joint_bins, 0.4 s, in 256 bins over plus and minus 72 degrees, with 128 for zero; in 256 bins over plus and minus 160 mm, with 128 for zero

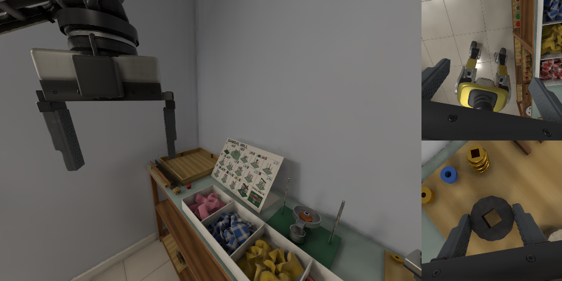R joints 93 116 -123 101 -132 62 100, 167 -672 889, -5 -50 -87, -100 9 0, 57. L joints 123 16 -73 86 -57 115 -97, 340 32 1315, 0 0 -100, 0 -100 0, 110. Torso joints 475. Base. Camera 129 -28 1394, 91 -28 -30, -29 -96 0

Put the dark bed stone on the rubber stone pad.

132 127 150 140 136 154 121 109 128 128 128 129 128 128 128 255 130 128 128 128
